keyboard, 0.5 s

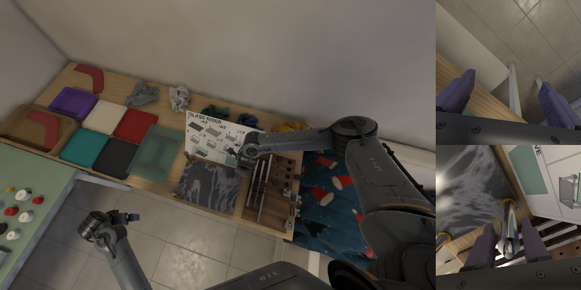R 121 837 202, 0 100 0, 55 0 83, 38. L -420 825 -37, 0 100 0, -96 0 -30, 94. Base. Head -17 68. Camera 987, 0 92 38, 100 0 0

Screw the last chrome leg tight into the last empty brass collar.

R> a1 w1 q60
